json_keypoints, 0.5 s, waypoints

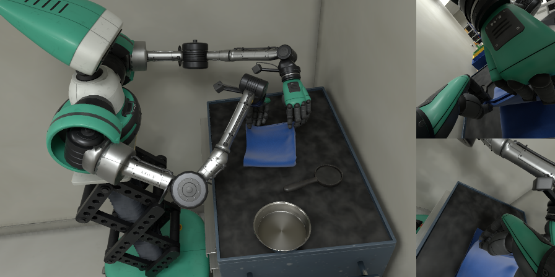R 472 -15 96, -12 -11 -99, 27 95 -14, 0, tips 15 37 126, 22 49 125, 4 51 126, -13 47 121, -28 49 109. L 601 -48 97, 0 -27 -96, -2 96 -27, 0, tips 15 -34 125, 21 -50 126, 4 -49 125, -12 -47 121, -27 -49 110. Camera 398 -898 889, -6 72 -69, 99 -4 -13
{"right": {"points": [486.7, -1.4, 214.6, 469.7, -24.5, 97.6, 475.1, -5.4, 94.8], "thumb": [14.6, 37.0, 125.7], "index": [22.4, 49.1, 125.3], "middle": [3.5, 51.5, 126.3], "ring": [-12.7, 47.0, 121.2], "little": [-28.0, 48.5, 109.4]}, "left": {"points": [601.1, -15.2, 212.6, 601.0, -38.0, 94.3, 601.5, -57.5, 99.8], "thumb": [14.9, -34.4, 125.4], "index": [21.5, -50.1, 125.5], "middle": [3.8, -49.2, 125.3], "ring": [-12.4, -47.0, 121.4], "little": [-27.1, -48.8, 109.6]}}

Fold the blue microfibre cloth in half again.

{"right": {"points": [492.8, 23.6, 171.8, 476.1, 0.7, 54.8, 481.6, 19.8, 52.0], "thumb": [16.8, 57.4, 118.8], "index": [19.6, 39.2, 121.7], "middle": [4.5, 46.0, 123.7], "ring": [-12.7, 46.8, 121.1]}, "left": {"points": [606.3, 6.9, 172.4, 606.1, -15.8, 54.2, 606.5, -35.0, 59.6], "thumb": [16.7, -54.2, 118.5], "index": [20.0, -39.1, 121.8], "middle": [4.4, -44.6, 122.8], "ring": [-12.4, -46.8, 121.1]}}
